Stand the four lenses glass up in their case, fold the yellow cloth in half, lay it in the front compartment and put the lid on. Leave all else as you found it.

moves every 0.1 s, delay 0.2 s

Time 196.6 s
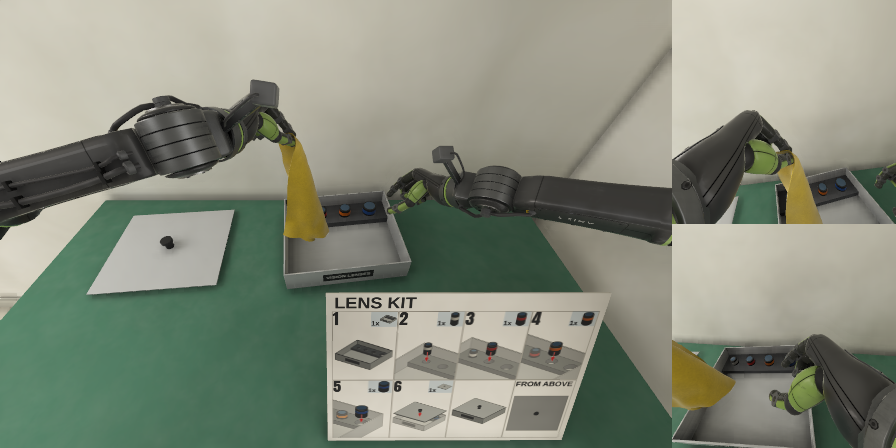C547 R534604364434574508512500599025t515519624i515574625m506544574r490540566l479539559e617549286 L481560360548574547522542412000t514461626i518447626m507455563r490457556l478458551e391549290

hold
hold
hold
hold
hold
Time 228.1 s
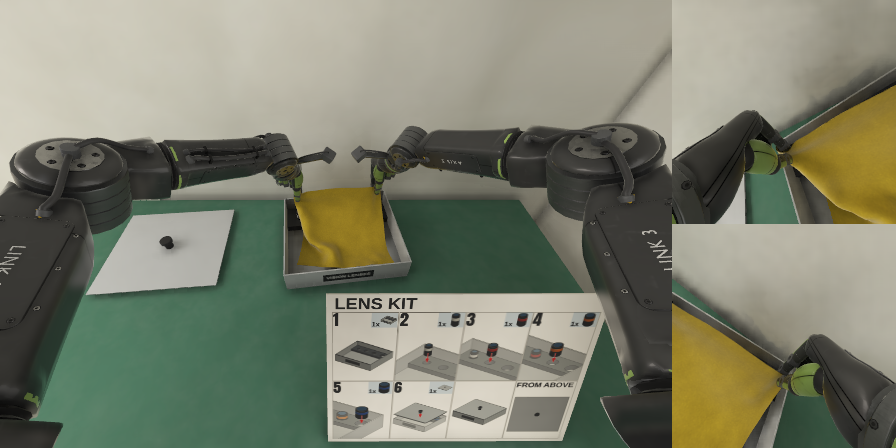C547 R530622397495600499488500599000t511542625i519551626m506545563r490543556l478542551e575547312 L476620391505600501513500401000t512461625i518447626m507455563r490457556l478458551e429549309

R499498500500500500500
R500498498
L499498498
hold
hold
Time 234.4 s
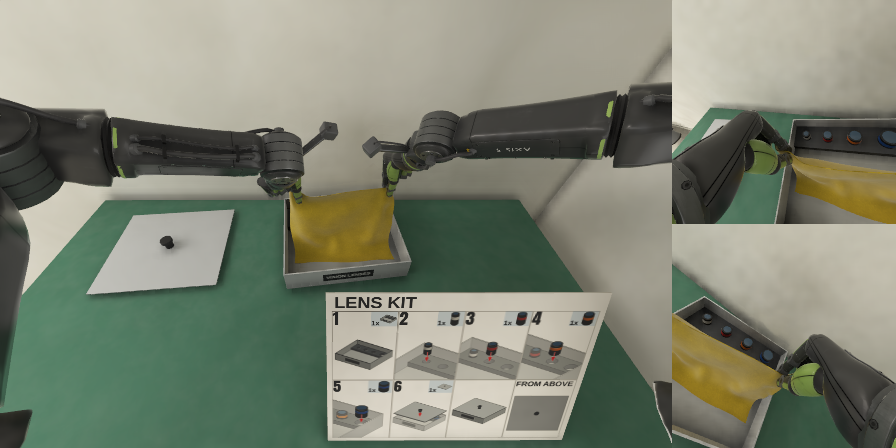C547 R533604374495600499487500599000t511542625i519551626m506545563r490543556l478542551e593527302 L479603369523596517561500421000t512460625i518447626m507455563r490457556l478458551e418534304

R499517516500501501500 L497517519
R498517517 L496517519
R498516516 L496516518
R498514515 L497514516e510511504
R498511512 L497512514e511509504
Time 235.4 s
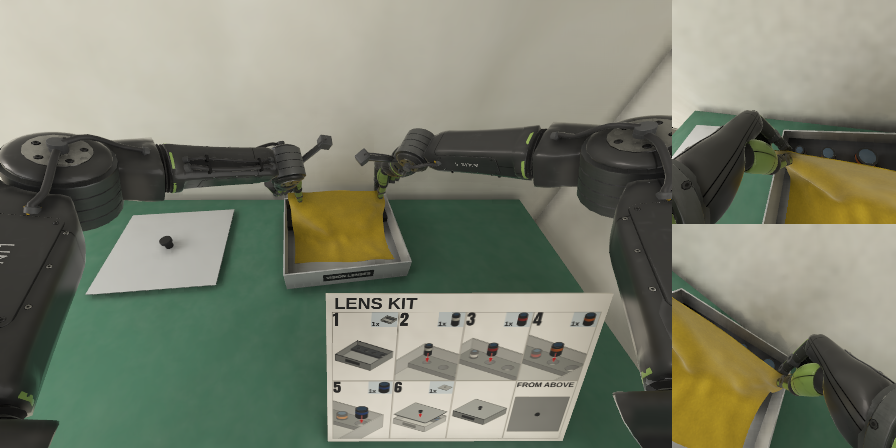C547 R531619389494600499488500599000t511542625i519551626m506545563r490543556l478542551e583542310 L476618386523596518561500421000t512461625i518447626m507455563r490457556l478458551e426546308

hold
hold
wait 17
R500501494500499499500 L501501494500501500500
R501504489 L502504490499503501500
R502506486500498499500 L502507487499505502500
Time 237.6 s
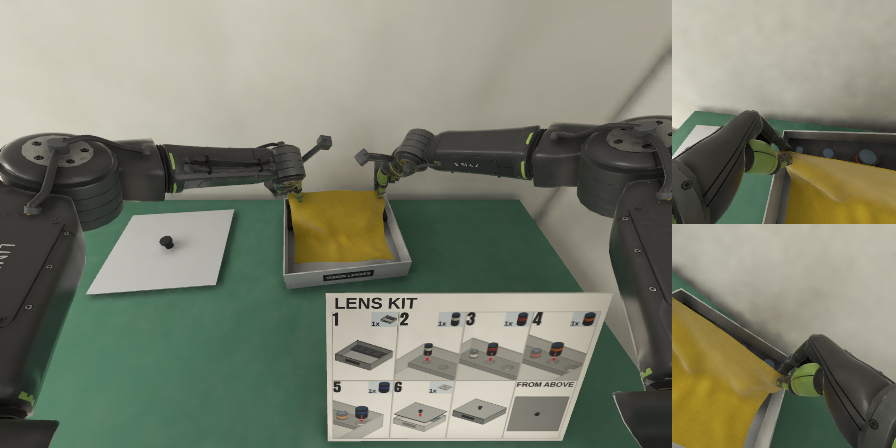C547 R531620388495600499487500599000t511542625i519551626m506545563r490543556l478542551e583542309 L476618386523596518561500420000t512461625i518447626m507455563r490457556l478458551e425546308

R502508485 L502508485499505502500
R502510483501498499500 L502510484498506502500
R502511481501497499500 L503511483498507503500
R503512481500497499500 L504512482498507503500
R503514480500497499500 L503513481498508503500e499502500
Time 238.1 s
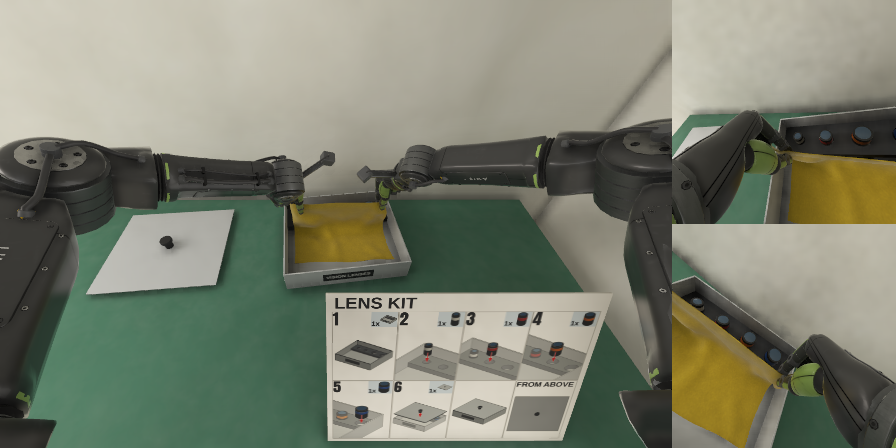C547 R533625380497600500483499599000t511542625i519551626m506545563r490543556l478542551e588542308 L478624378521597512552500414000t512461625i518447626m507455563r490457556l478458551e423548308

R502515480500497498500 L503514481498508504500e500501500
R502516481500497498500 L503514482498509504500e499505500
R503517482500496498500 L503517483498509504500e500506500
R503517483500496498500 L503518485498509504500
R502518485500497498500 L503517486499509504500
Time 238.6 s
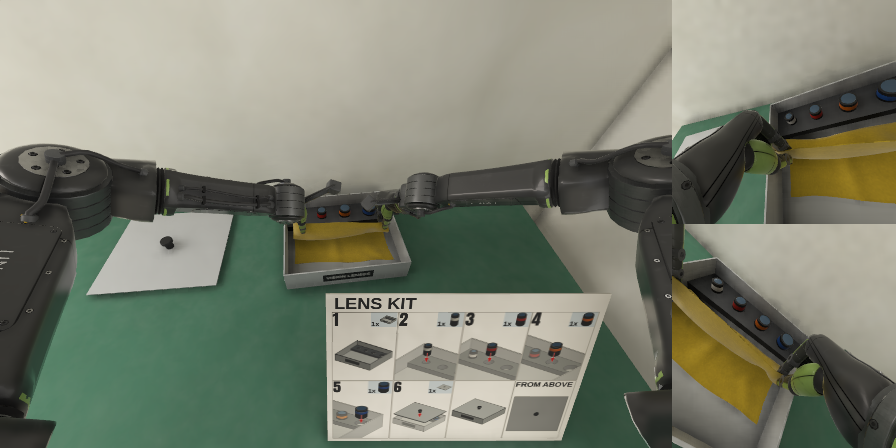C547 R534633371499600500478500598000t511543625i519551626m506545563r490543556l478542551e591545306 L479632369516599506539500408000t512460625i518447626m507455563r490457556l478458551e422549308

R501517487501497498500 L503516488499508504500
R501516489501497497500e504518498 L502516490499507504500e503506502
R501514491501497497500 L502514491499507504500
R501513491 L502512492499506503500
R501509493501498499500 L501510494499505503500
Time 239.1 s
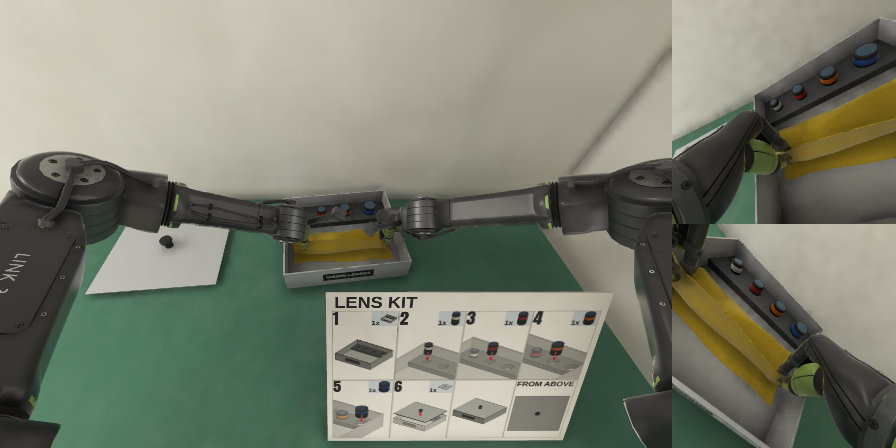C547 R535643364504600501471500596000t511543625i519551626m506545563r490543556l478542551e595553305 L481641362508600502523500403000t512460625i518447626m507455563r490457556l478458551e424552308

R500505496 L500505496
R500501498500500499500
R499499499
hold
hold
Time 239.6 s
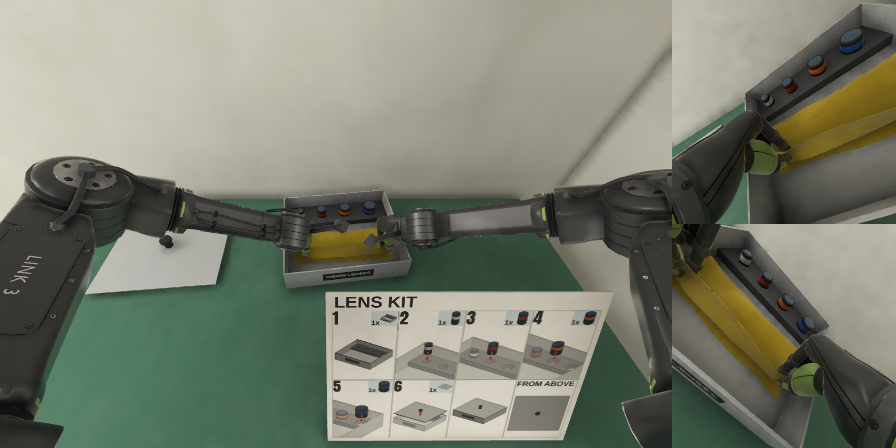C547 R535646362505600502470500595000t511543625i519551626m506545563r490543556l478542551e595555305 L481644361505600501519500402000t512460625i518447626m507455563r490457556l478458551e424554309

hold
L499499500
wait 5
R500495500500500501500 L499495501501499499500
R500491502500501501500 L499490504501497498500
R499488504499502501500 L498487506501496498500
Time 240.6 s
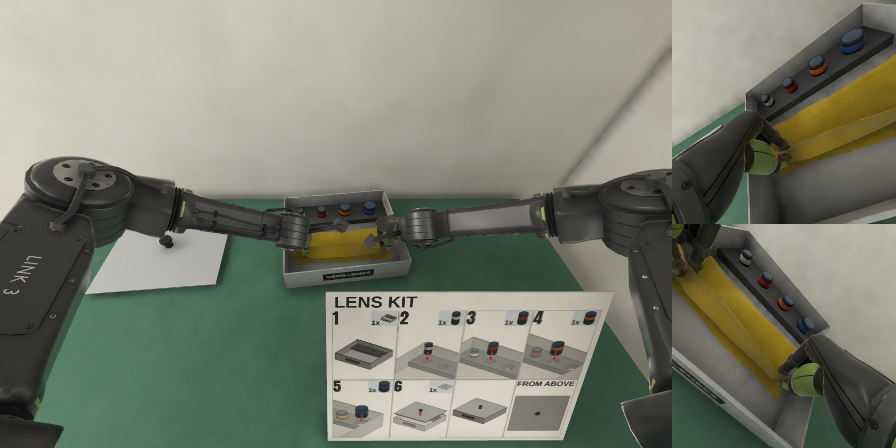C547 R535646362505600502470500595000t511543625i519551626m506545563r490543556l478542551e595555305 L481644361505600501519500402000t512460625i518447626m507455563r490457556l478458551e424554309

R499488504499502502500 L498487506501495498500
R499487505500502502500 L498486507501495497500e500494501
R499486507500502502500 L498485509501495497500e500493501
R498484510499502502500e497496502 L497484511501495497500e500494500
R498484511499502502500e495493503 L497485512501495497500e500495499
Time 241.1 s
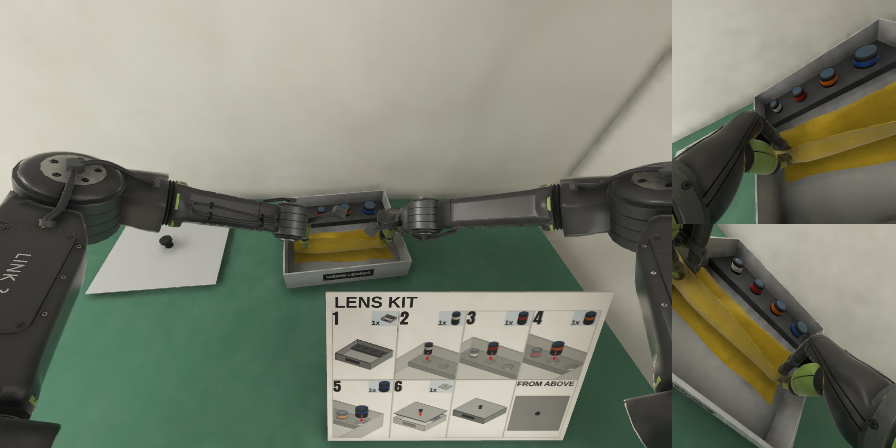C547 R535641365502600501473500596000t511543625i519551626m506545563r490543556l478542551e595551305 L481638365510599503527501404000t512460625i518447626m507455563r490457556l478458551e423551308

R497483513500502502500 L497482515501495497500e501495500
R497481516500502501500 L497481516501494497500e502494500
R497482517500502501500 L496483517502494497500
R497485517500503502500 L496487517502495497500
R497491514500503502500 L497492514501494497500
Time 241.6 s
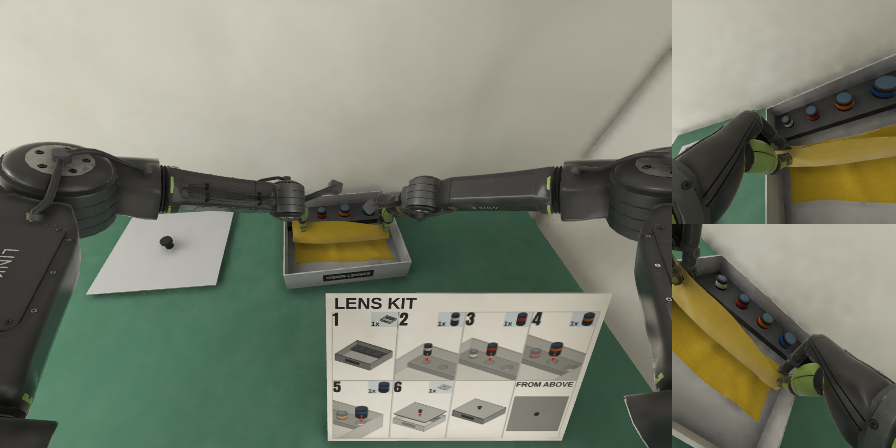C547 R534632374499600500477500597000t511543625i519551626m506545563r490543556l478542551e592547306 L479630374515599506537500407000t512460625i518447626m507455563r490457556l478458551e423548308

R498496510500502501500 L497498510501495498500
R499505502 L498507504
R500512496500500499500 L500514499500502501500
R501517491500499499500 L501518493499504502500
R501518488501498499500 L501519489499504503500
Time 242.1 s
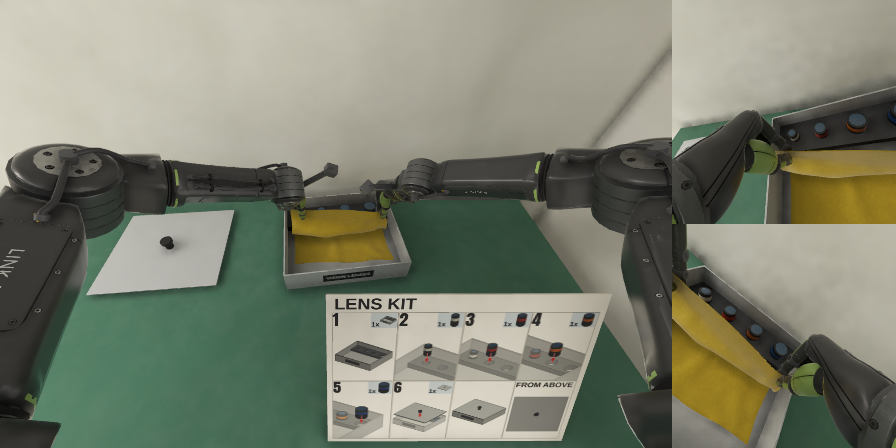C547 R533631379497600499481500598000t511543625i519551626m506545563r490543556l478542551e589548308 L478630380518598509543500410000t512460625i518447626m507455563r490457556l478458551e425551309

R501516486501497498500 L502517487499505503500e504506501
R502514486500497498500 L503514486499506503500
R502512486500497498500 L503511485499507504500
R502510486501497498500 L502510484499507504500
R501509487501497498500 L502508484499506503500
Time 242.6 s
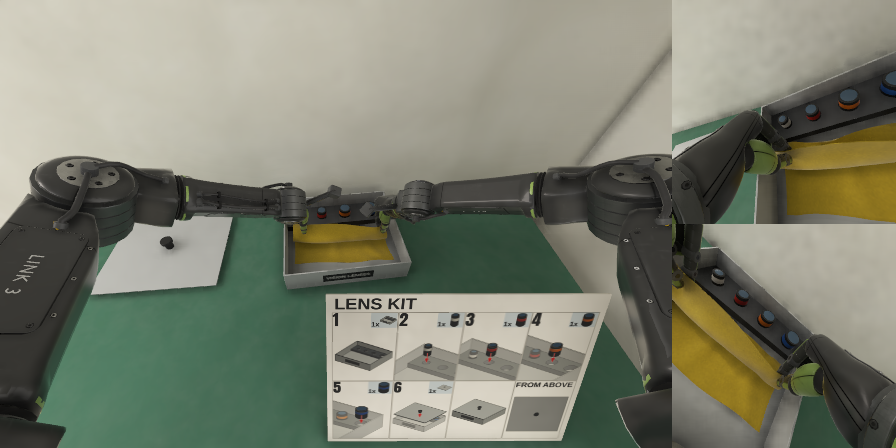C547 R534640373500600500476500597000t511543625i519551626m506545563r490543556l478542551e591553307 L479639374513599505534500406000t512460625i518447626m507455563r490457556l478458551e426555309

R501508487501498498500 L502507484499505503500
R501507487500498498500 L502506485499505502500
R501506488500498498500 L502506485499505502500e500500500
R502506489 L501505486499504502500e503498501
R502505489500498499500 L501504488500504502500e500501500
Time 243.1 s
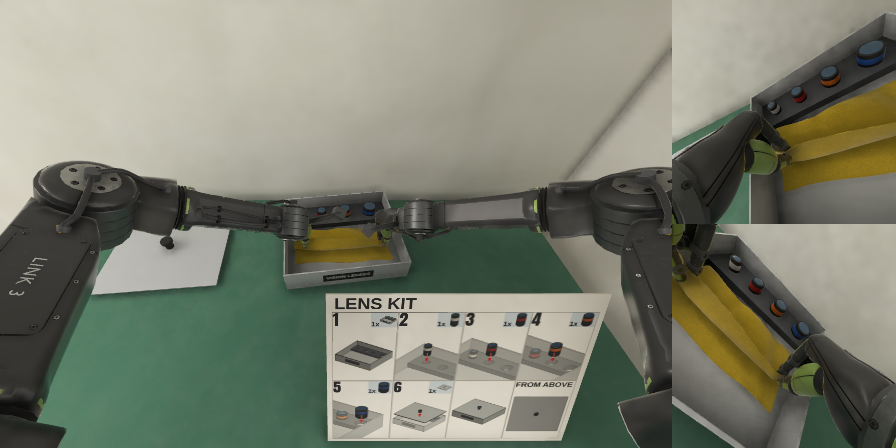C547 R535645367503600501472500596000t511543625i519551626m506545563r490543556l478542551e593555306 L481644367508600502524500403000t512460625i518447626m507455563r490457556l478458551e425556309

R500501494 L501502492e500503500
R499501496
R499498499
hold
hold
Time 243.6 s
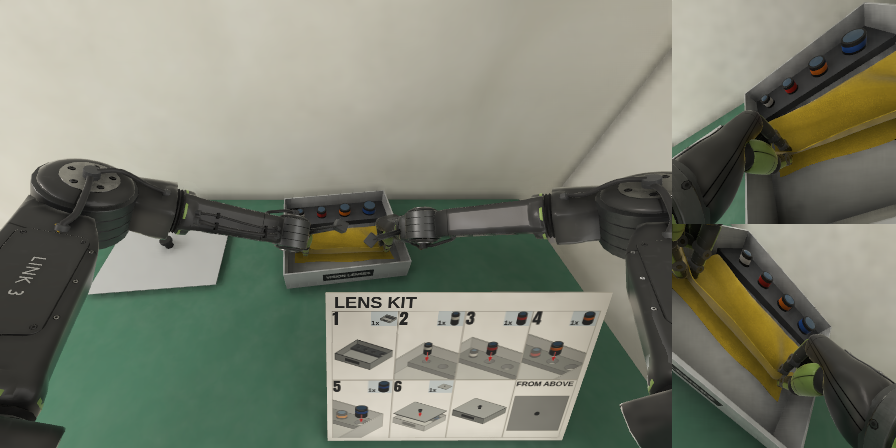C547 R535647363505600501470500595000t511543625i519551626m506545563r490543556l478542551e595556305 L481645362505600502519501402000t512460625i518447626m507455563r490457556l478458551e425555309

hold
R500499499
hold
R500500499
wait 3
Rt505512496i500489495m500500501r500500501 Lt504489496i500511496m500500501r500500501l500500501
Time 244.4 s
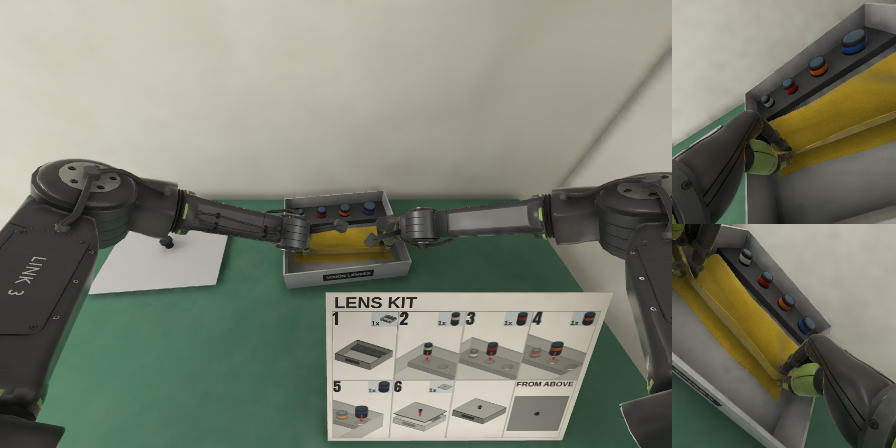C547 R535647363505600501470500595000t511543625i519551626m506545563r490543556l478542551e595556305 L481646362506600502519500402000t512460625i518447626m507455563r490457556l478458551e425555309

R500499498t504499499i498501499m500499505r500499504l501498502 L499499498t504500499i499500499m500501505r500501502l501501503
R500498496t505485500i497517501m500498510r500498509l500499504 L500498497t504512500i498485501m500502508r500502505l501502507
R500496496t505481500i496520500m500500508r500499506l500498505 L500496496t504516499i498481500m500500506r500502508l500502505
R500494497t504481499i497518499m500500506 L500494496t502515500m500500504r500502507l500501503
R500491497t501490500i499507499r500500502l500500502 L500491497t500508500i499493499m500500502l500500502
R500485497t500497500l500500502 L500484498m499500502r500500502
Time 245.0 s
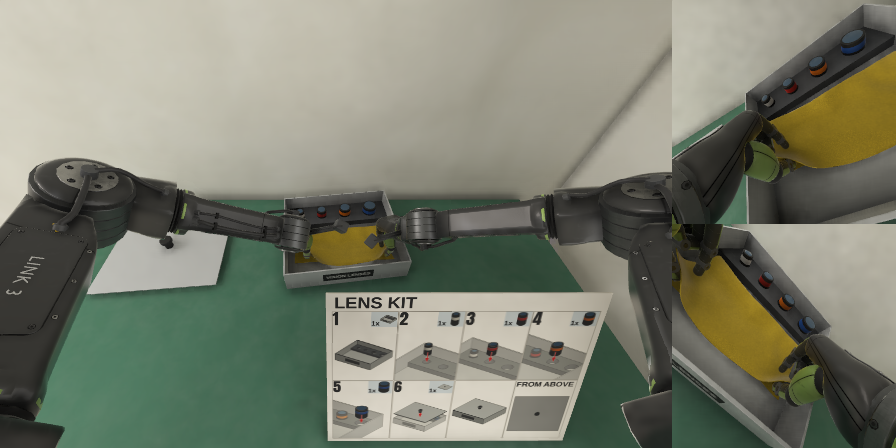C547 R536646362505600501470500595015t515526624i515569626m506544572r490541563l478539556e596555304 L481644361505600502519501402016t515474624i515431626m507456570r490459564l478460557e424554309

R500479499m500500501r500500502e500484500 L499477499m499500502l500500502e498494501
R499474500i500499500r500500501 L498472500m500500502r500500501e495482498
R498471502500501500500r500499501l501500502 L497469501500501499500m500500502e497476498
R499472505499504503500 L495465503500503497500
R499472508499506507500 L494462505500504495500
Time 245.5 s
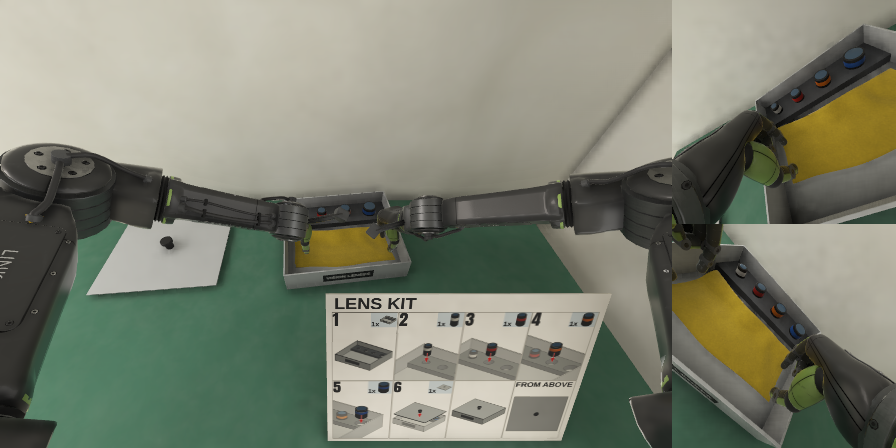C547 R536637362505600501470500595019t515523624i515571625m506544574r490541565l478539558e597550304 L481634361506600502519501402019t515477625i515429626m506457573r490460566l478460559e422549308

R498472511499508509500 L493466506500504495500
R498472512498509509500 L494473505500503496500
R498476510498508508500 L496484502
R499482508499507506500 L498494500500501499500
R500490504 L500499499e501498500
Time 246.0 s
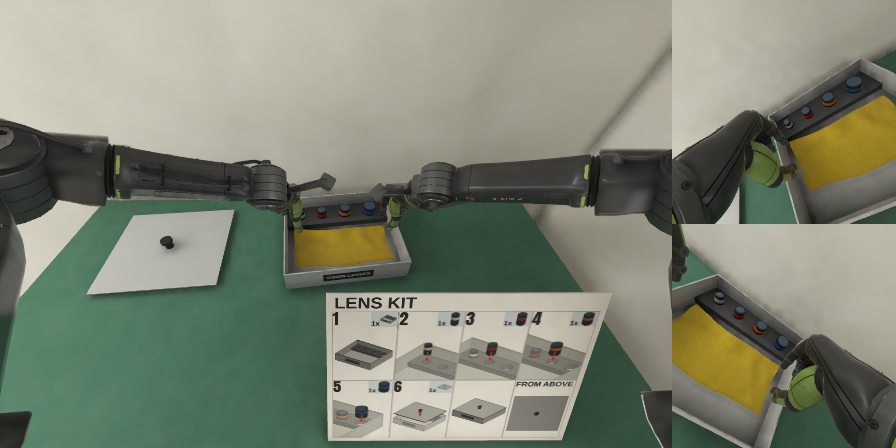C547 R535622368491600499483500599019t515523624i515571625m506544574r490540566l479539559e599543302 L478618364513599501514500401020t515477625i515429626m506457574r490460566l478460559e414539304

R500496500500501501500
R500499499
hold
hold
Lt500503501i501495501m500500505
Lt500514501i500484501m499496521
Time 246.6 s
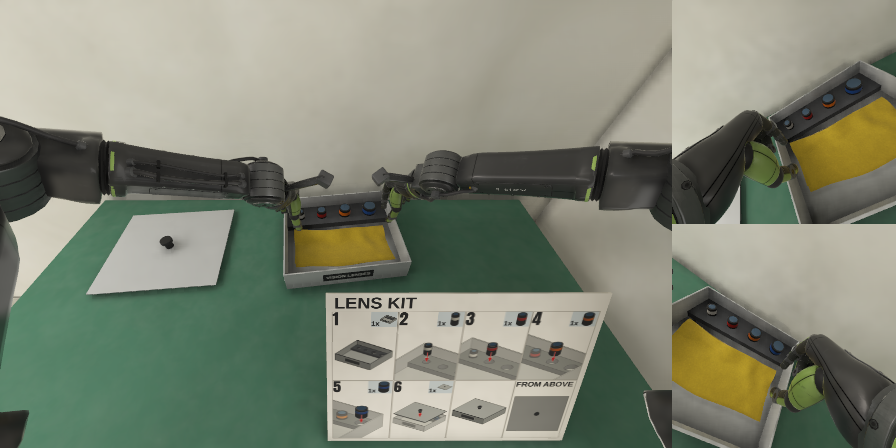C547 R534619370487599499488500599019t515523624i515571625m506544574r490540566l479540559e599542301 L478617364513599501513500401020t515477625i515429626m506457574r490460566l478460559e413538303

Lt500526500i503475500m498475542
Lt500530498i507473498m499452545
Lt500522497i506483498m501442529
Li506490498m502466509
Lm502480500
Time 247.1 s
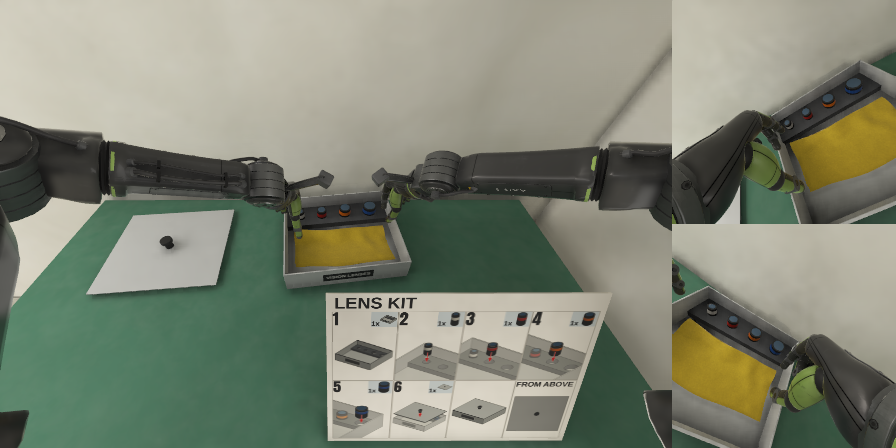C547 R534619370487599499488500599019t515523624i515571625m506544574r490540566l479540559e599542301 L478617364513599501513499401088t515508624i521398625m505413625r490460566l478460559e414538303

hold
hold
hold
hold
R513496492500501499500 L483500500t500492501i500506501m500505500
R527494485500501498500 L465502501500502501500t500484501i500515501m500512500
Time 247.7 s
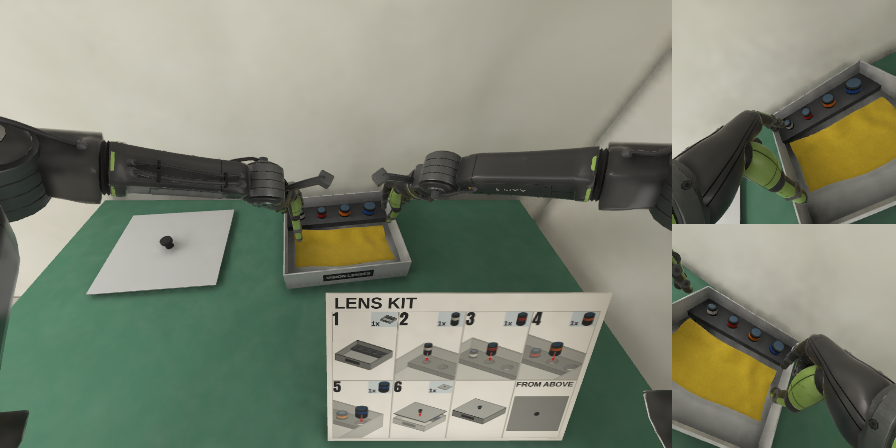C547 R534619370487599499488500599019t515523624i515571625m506544574r490540566l479539559e599542301 L478617364513599501513499401096t515512623i524394624m507394625r490460566l478460559e414538303

R536492480500502497500e525492478 L453504501501503502500t500485501i500514501m500512500e470501484
R540490478500502497500 L448504501501503502500t500488500i500511500m500512500
R542490477500502497500 L445504502500503502500i500511500m500512500e467511479
R543491477500502496500 L445504503500503502500t500493500i500504500m500512500
R543492478500502496500e528508466 L445505503500503502500t500494500i500504500m500505500e473510477
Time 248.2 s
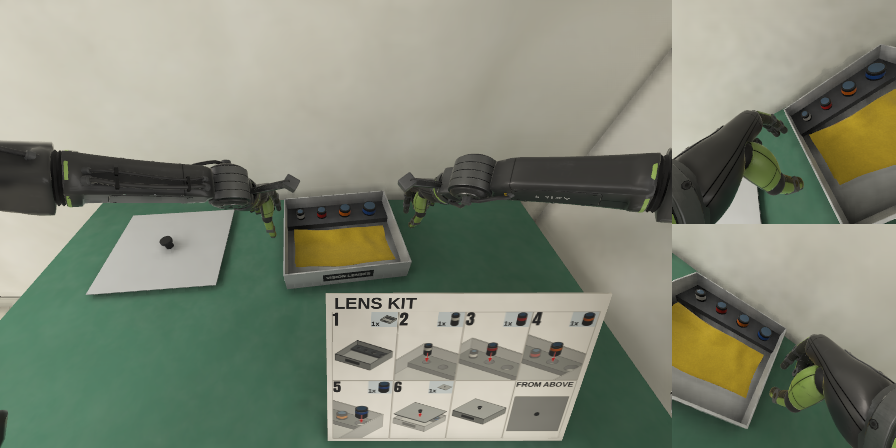C547 R551615361491600500491500600019t515523624i515571625m506544574r490540566l479540559e614539288 L457619365511599501509500400070t515494624i524411626m507408625r490460566l478460559e397540294

R542491478500502497500e526511464 L446505502500503503500t500499500i500500499e476512478
R542491478500502497500 L446505502500503503500t500496500i500504500m500501500r500500499l501500500e480509480
R541490479500502497500 L446504502500504502500t500499500i500502500m500502500r499500500e484504482
R535493481499502497500 L446504502500504502500t500496500m500503500r500500499e485508482
R527494486499502497500 L446504503500503502500t500501500m500501500r500500501e487512484
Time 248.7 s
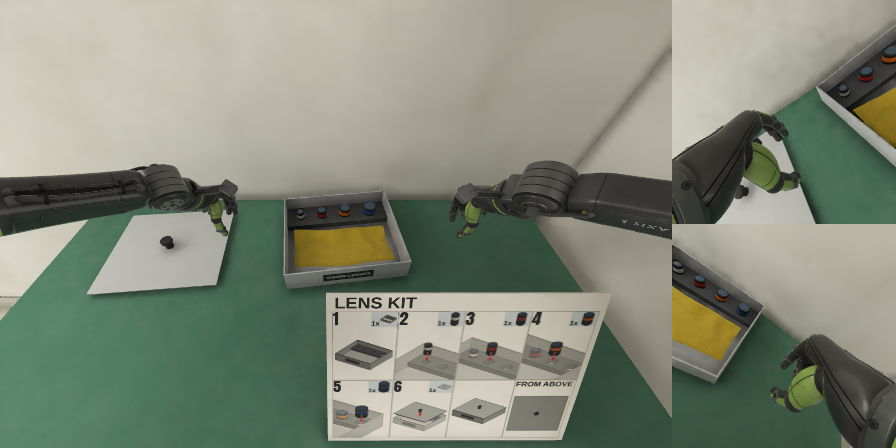C547 R573611351496600501494499600019t515523624i515571625m506544574r490540566l479540559e626542271 L430622367507600501503500400058t515489624i524417625m507416625r490460566l478460559e386544284

R514497492 L445505503500503502500t500501500e490512487
R504498497 L446505503501503502500t500501500e493508490
L448505502500503503500
L452503502500504503500
L460503501
